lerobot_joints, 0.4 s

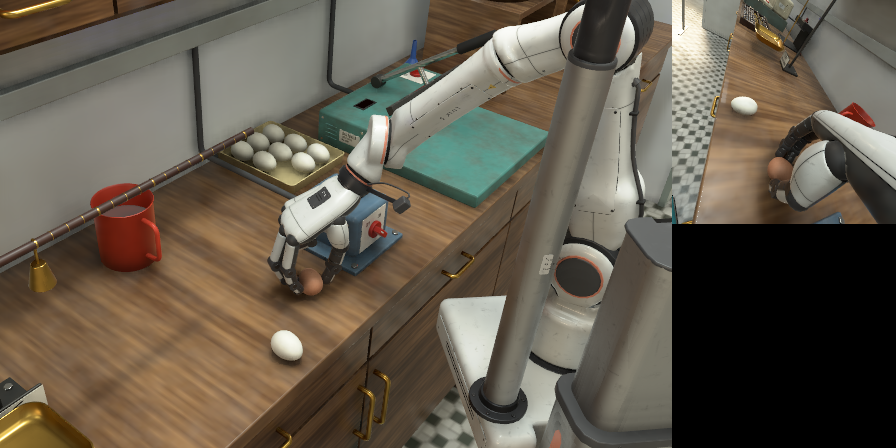R joints -49 5 133 51 39 -113, 259 410 886, 0 0 -100, -21 98 0, 36, tips 22 37 177, 33 94 178, 9 95 178, -13 58 83, -30 58 75. Torso joints 486. Camera -759 553 1756, 80 -14 -59, -14 -99 6
{"j1.pos": -48.8, "j2.pos": 5.2, "j3.pos": 132.6, "j4.pos": 50.8, "j5.pos": 39.1, "j6.pos": -113.4, "grip.pos": 27, "thumb_x.pos": 21.5, "thumb_y.pos": 37.0, "thumb_z.pos": 176.6, "index_x.pos": 33.4, "index_y.pos": 94.4, "index_z.pos": 177.9, "middle_x.pos": 9.1, "middle_y.pos": 94.6, "middle_z.pos": 177.8, "ring_x.pos": -13.5, "ring_y.pos": 57.5, "ring_z.pos": 83.2, "little_x.pos": -30.2, "little_y.pos": 57.7, "little_z.pos": 75.2, "t1.pos": 486.5}

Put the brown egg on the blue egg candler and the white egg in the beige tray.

{"j1.pos": -48.4, "j2.pos": 0.5, "j3.pos": 130.8, "j4.pos": 42.2, "j5.pos": 43.2, "j6.pos": -105.1, "grip.pos": 16, "thumb_x.pos": 21.6, "thumb_y.pos": 44.3, "thumb_z.pos": 175.2, "index_x.pos": 32.7, "index_y.pos": 91.1, "index_z.pos": 177.2, "middle_x.pos": 9.0, "middle_y.pos": 91.7, "middle_z.pos": 177.2, "ring_x.pos": -14.1, "ring_y.pos": 60.1, "ring_z.pos": 80.0, "little_x.pos": -30.6, "little_y.pos": 59.5, "little_z.pos": 72.5, "t1.pos": 486.6}
